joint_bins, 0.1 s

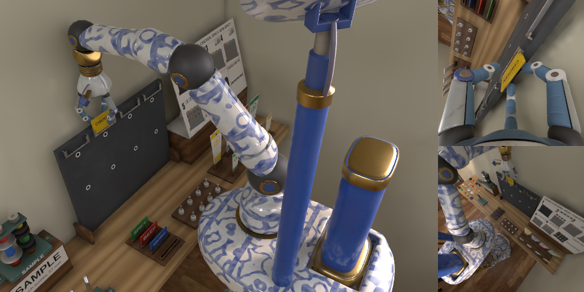R joints -26 28 -30 74 13 80 -1, 569 52 390, 3 -1 -100, 100 -4 4, 44, tips 0 -30 147, 26 15 146, -26 15 146. Torso joints 590. Base. Camera -204 691 1088, 39 -65 -65, -86 -51 0

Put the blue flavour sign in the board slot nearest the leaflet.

129 128 128 124 128 132 128 79 128 128 128 128 128 128 128 128 128 128 128 128 128
